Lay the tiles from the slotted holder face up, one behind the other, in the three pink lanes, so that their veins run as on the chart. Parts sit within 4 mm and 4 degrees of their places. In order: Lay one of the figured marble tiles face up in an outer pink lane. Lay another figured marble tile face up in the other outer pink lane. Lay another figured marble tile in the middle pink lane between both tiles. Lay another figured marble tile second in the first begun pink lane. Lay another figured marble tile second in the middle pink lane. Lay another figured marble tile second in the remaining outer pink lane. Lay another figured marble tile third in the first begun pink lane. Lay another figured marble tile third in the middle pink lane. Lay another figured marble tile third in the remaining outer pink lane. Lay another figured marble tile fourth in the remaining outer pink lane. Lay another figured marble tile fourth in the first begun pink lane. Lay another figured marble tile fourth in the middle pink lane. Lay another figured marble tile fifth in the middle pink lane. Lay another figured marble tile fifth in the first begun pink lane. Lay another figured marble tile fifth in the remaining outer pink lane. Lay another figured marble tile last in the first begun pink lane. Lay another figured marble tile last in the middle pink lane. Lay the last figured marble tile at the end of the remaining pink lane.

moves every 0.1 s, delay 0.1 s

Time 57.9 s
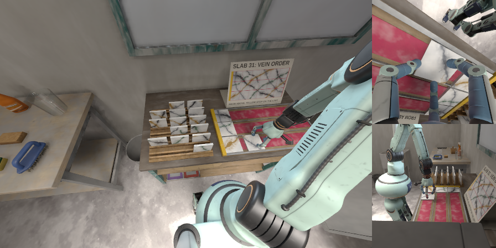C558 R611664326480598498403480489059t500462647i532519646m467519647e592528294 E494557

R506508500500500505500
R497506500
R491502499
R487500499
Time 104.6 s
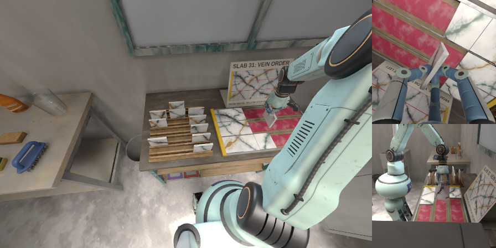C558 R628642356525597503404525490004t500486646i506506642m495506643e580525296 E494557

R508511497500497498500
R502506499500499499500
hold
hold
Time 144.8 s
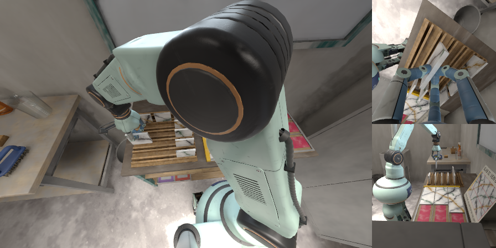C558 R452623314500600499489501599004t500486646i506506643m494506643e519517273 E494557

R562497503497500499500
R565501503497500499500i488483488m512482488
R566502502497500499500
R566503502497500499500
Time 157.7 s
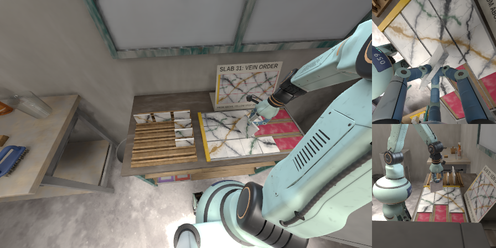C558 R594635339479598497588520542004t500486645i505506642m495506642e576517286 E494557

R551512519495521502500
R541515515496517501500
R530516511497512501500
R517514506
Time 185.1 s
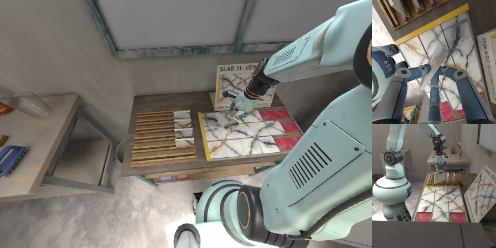C558 R568627337483598498576514564004t500485646i506505643m494505643e561510274 E494557

R562510489497513501500
R562510489497513500500
R563511490497513500500
R564510491497513501500
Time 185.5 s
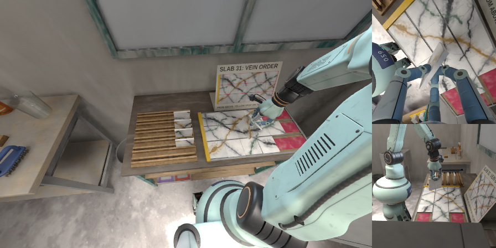C558 R595631332480598498587518546004t500485646i506505643m494505643e573513278 E494557

R565510491496513501500
R566511490496513501500
R564511490497513501500
R562512490497513501500
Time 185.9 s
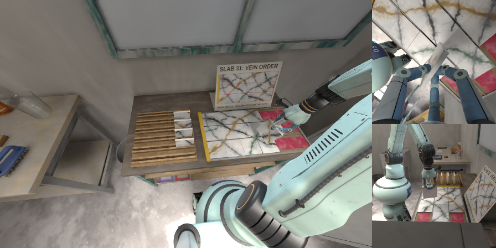C558 R623636328477597498593523527004t500485646i506505643m494505643e589520283 E494557

R557514491496511501500
R548516493497509501500
R534515495498507500500t500527482i494482491
R519512498
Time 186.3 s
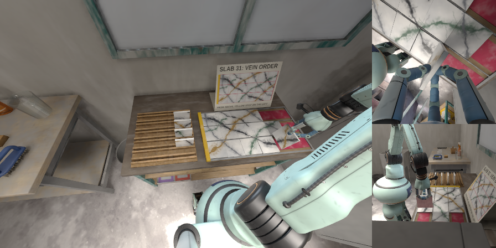C558 R645643324474597497596526511004t500485646i506505643m494505643e603530285 E494557

R508510500
R502505501500500500500
R501501500
hold
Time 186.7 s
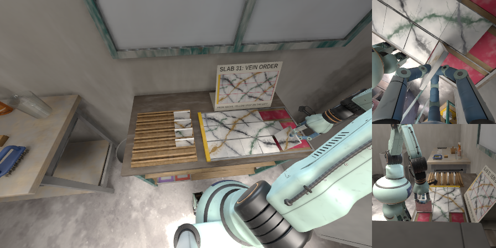C558 R646645324474597497596526511004t500485646i506505643m494505643e606532286 E494557

hold
R499503501497502500500
R499507502494503500500
R499508502495501500500
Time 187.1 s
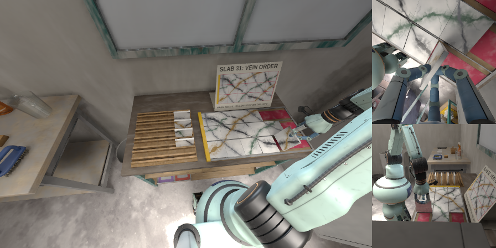C558 R646647325474596494596526508004t500485646i506505643m494505643e606533288 E494557

R498508502497500500500
R498505503
R498502503501500500500
R499503499505500501500
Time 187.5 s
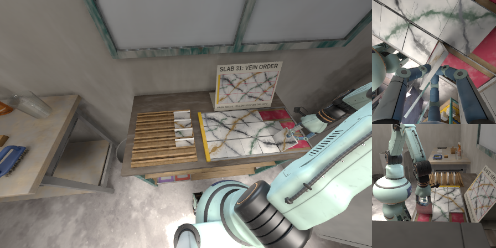C558 R645650326474596492596526507004t500485646i506505643m494505643e607535290 E494557

R500505494508500501500t500521487i493489494m507489494
R503504494505500504500t500508496i498495498m502495498
R506503498502500507500t500499500i501500500m499500500
R509504501499500511500t500497500i503501500m497501500
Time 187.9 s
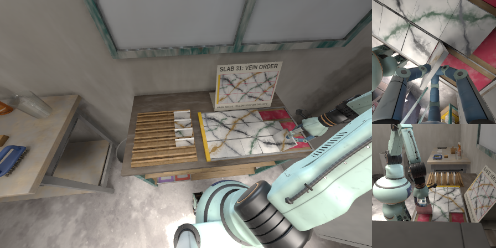C558 R646651324469595499594531509006t500484646i507506644m494506644e610536288 E494557

R511505501498500513500t500496500i505502500m495502500
R511505501499500509500t500483500i519510502m480510502
R510504501t500476500i527514502m473514502
R509505501500499500500t500484500i521511502m478511502
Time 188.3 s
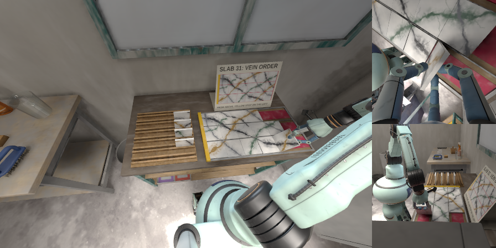C558 R650653325457590497590543509040t500468647i522514646m478514646e618545289 E494557

R511508500500499499500t500494500i513506501m486506501
R511512501500499499500i506502500m492503500
R509516501499499499500i504501500
R506518501
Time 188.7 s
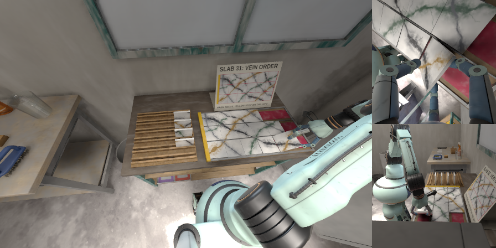C558 R655658325458590495590543510065t500462647i535521646m464521646e621551290 E494557

R504519501i501499500m499499500
R503517500m501498501
R503512500i499498501m502498501
R504508500m503497501
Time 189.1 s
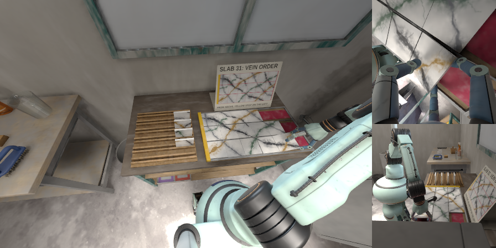C558 R657666325458591495590542510065t500462647i536521647m464521647e624556292 E494557

R505505500i498498501m503497500
R506502500i497498500m503497499
R506500501i497498500m503498499
R506500501i498498499m503498499
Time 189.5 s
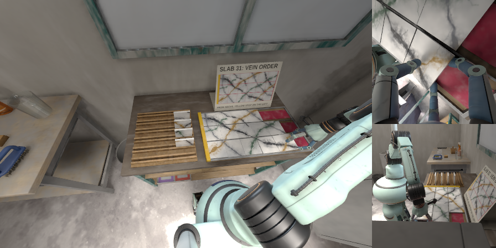C558 R659667325458591495590542510061t500462647i534519647m466519647e625559292 E494557

R507499501i498498499
R506499501
R505500501i500501500m500501500
R501501500
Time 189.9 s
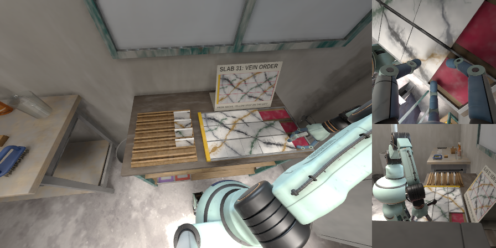C558 R662666326458591495590542510058t500462647i532518646m468518646e626561292 E494557

R496500499
R492500499
R491501499m499500500
R494500499
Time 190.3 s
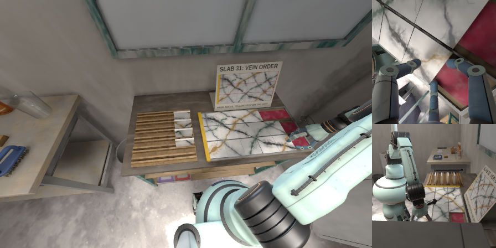C558 R659667325458591495590542510060t500462647i532520647m468520646e625559292 E494557

R496500500
hold
Ri501498500m500498501
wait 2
R501494500i502497500m500497500
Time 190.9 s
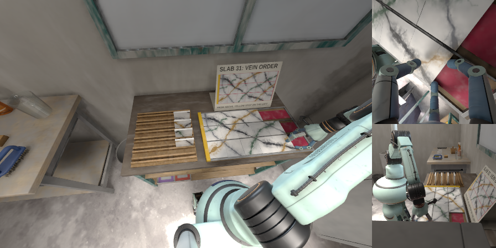C558 R658667325459591495590542510061t500462647i532520647m467520647e625558292 E494557

R503488500t500501500i501497500
R501487500501500500500t500506499i493495498m507495498
R496490500501499500500t500512497i485492495m515492495
R485489499502496499500t500504500i496499500m504499500
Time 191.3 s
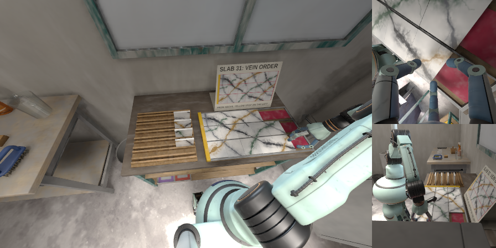C558 R658662325458591496590542511047t500468646i527515645m473515645e623555291 E494557

R472488499503492498500t500503501i498500502m502499501
R457487499505489497500t500499501i501501502m499501502
R446489499506486497500t500508498i490495497m510494497
R439489499507484496500t500503499i497498499m503498499
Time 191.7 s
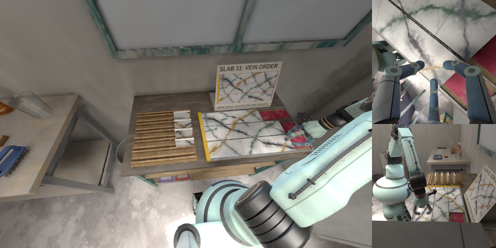C558 R644657325462593496589537525042t500470646i525515646m475514646e612540290 E494557

R436490499507483496500t500508498i491495497m509495497
R436490498506482496500t500497501i505503502m495503502
R437491498506482496500t500497502i505503502
R437492498506483496500
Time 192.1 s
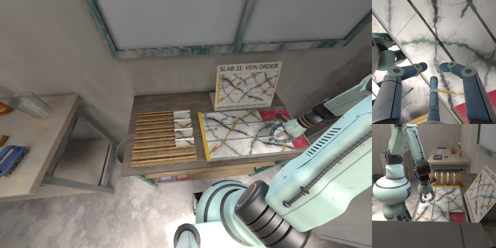C558 R617653324470595497582527551032t500474645i520512645m480511645e592525288 E494557

R436492498505483497500t500498501
R436492498505483497500
R436492499505483496500
R435491499504482496500
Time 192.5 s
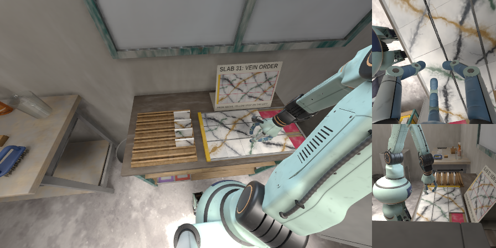C558 R589650323477597498567517573041t500471647i525514646m476514646e574515283 E494557

R435491499504482497500
R434491500504482497500
R435492501503482496500
R435492500503482496500
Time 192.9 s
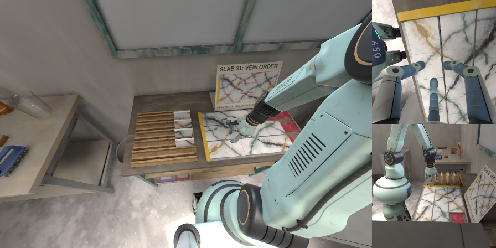C558 R557646322486599498542507590041t500471647i525514646m475514646e559511277 E494557

R434493499503482497500
R435492500502482497500
R437491502502482497500
R437492502502483497500
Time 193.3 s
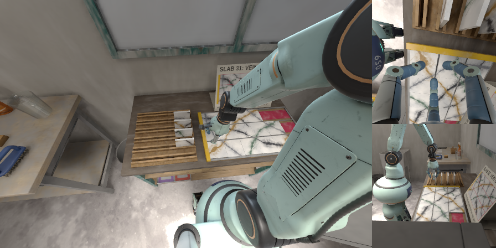C558 R529642322494600500516501599041t500471647i525514646m475514646e548509273 E494557

R437493501501483496500
R446496500500485497500
R456500500500488498500
R470502500500492499500
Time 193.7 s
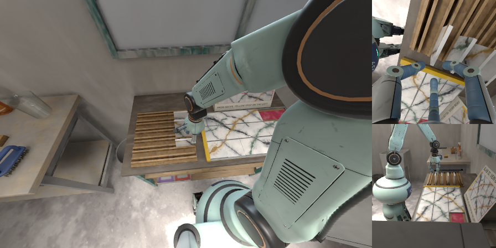C558 R508641321499600500495500600041t500471647i525514646m475514646e538512275 E494557

R483502500500496500500
R493501500500498500500
hold
hold
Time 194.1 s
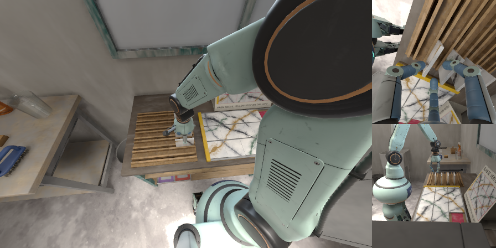C558 R501641321501600500489500599041t500471647i525514646m475514646e535513276 E494557

R501506500
R502513500
R502519499
R501522499500500501500t500506500i495497500m505497500
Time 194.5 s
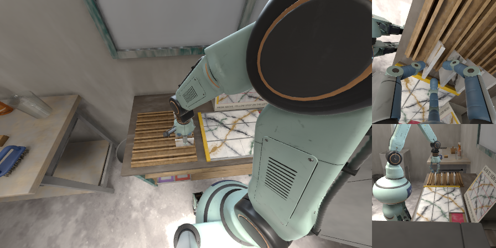C558 R501645321500600500489500599041t500471647i525514646m475514646e533514279 E494557

R501518498t500512500i490494500m510494500
R500509499t500512500i490494500m510494500
R500503500t500513500i490494500m510494500
R500501500t500503498i496498498m504498498
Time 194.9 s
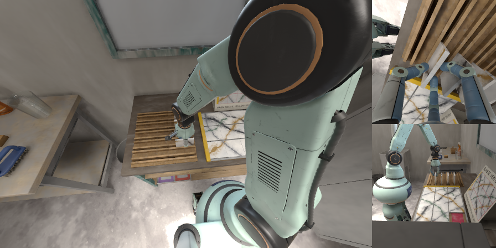C558 R502651320500600500489500599020t500483647i516509647m484509647e531516282 E494557

Rt500510495i487492493m513493493
Rt500518488i478487484m522487484
R500499500t500524486i476484481m524484481
R500496500i483486486m517486486
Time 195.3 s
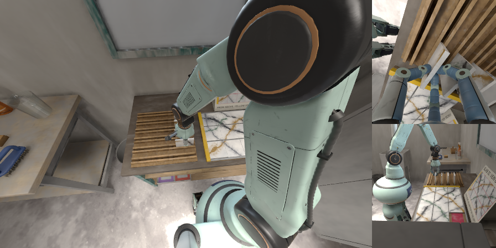C558 R502652320500600500489500599005t500486645i506506642m494506642e531516282 E494557

R500491500t500524485i484486487m516485487
R500481500i485485487m515485487
R500471499m515484487
R499460499
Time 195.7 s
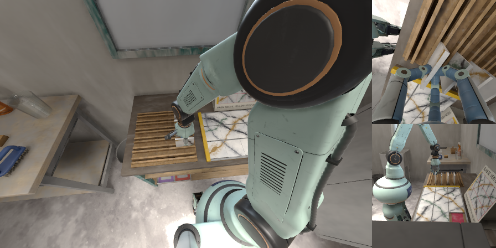C558 R502646320499600500489500599005t500486645i506506642m494506642e535513277 E494557

R499453499i486484487m514483487
R500453499
R500459499
R500470499t500523486i487483488m513483488
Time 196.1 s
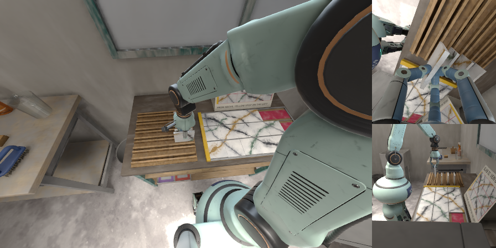C558 R502624320499600500489499599004t500486645i506506642m494506642e543508265 E494557

R500480500
R500490501
R500497501t500524485i488483488m512482488
hold
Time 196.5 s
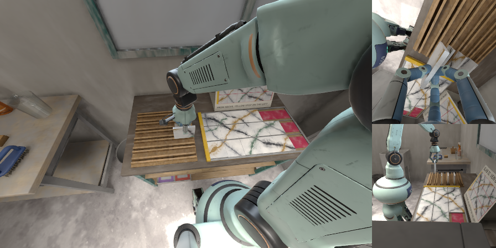C558 R502619320499600500489500599004t500486646i506506643m495506643e545507262 E494557

hold
Ri489483489m511482488
B500497500
B500492500
Rt500525484i490482489m510481489 B500486500
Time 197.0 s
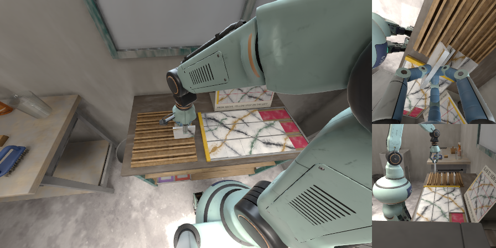C558 R502619320500600500489500599004t500486646i506506643m494506643e546507263 E494557

B499480500
B499475500
Ri491482490m508481489 B500472500
B500469500
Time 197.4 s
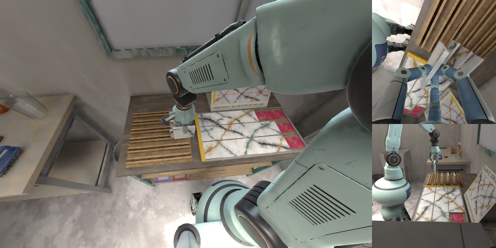C558 R502619320500600500489500599004t500485646i506505643m494505643e545507263 E494557

B499466500
Ri492482490m507481489 B499465500
B499465499
B499466499
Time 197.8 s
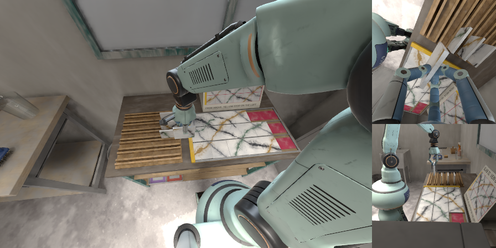C558 R502619320500600500489500599004t500485646i506505643m494505643e545507263 E494557

Rt500526483i494482490m506481490 B500468500
B500471500
B499474500
B499479500
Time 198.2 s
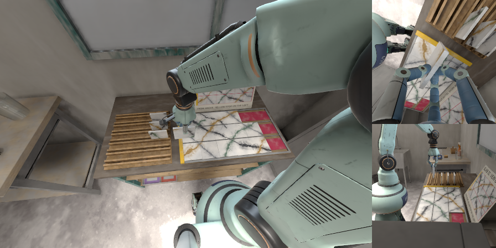C558 R501619320499600500489500599004t500485646i506505643m494505643e546507262 E494557

B500484500
B500490500
B500495500
hold
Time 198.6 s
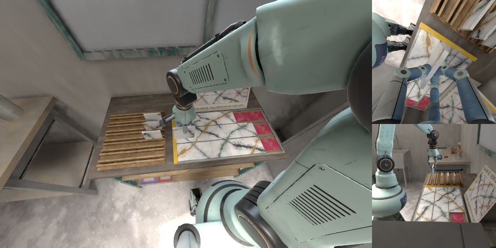C558 R501619320499600500489500599004t500485646i506505643m494505643e545507262 E494557

hold
Rt500527482i494482491m506482491
hold
hold
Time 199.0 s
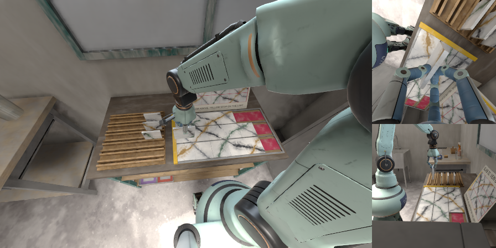C558 R502619320500600500489500599004t500485646i506505643m494505643e545507263 E494557

R507500503
R514502508499500500500
R526505514498500500500
R537508520497500499500
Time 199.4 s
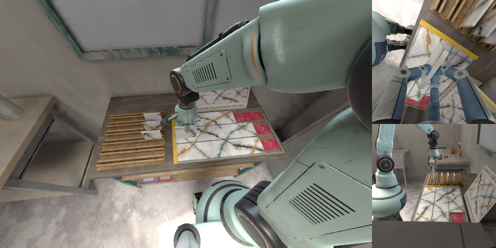C558 R506620322499600499489501599004t500485646i506505643m494505643e546507264 E494557

R548509525496500499500
R555509529496500499500
R560510531496500499500
R562512532495500499500
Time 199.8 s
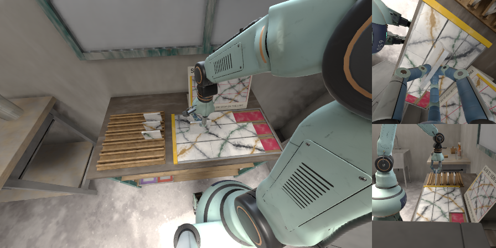C558 R527624333500600493489507599004t500485646i506505643m494505643e549510273 E494557

R563513532495500498500
R562512532496500498500t500524486i480487483m520487483
R560511532496500498500
R561512532496500498500
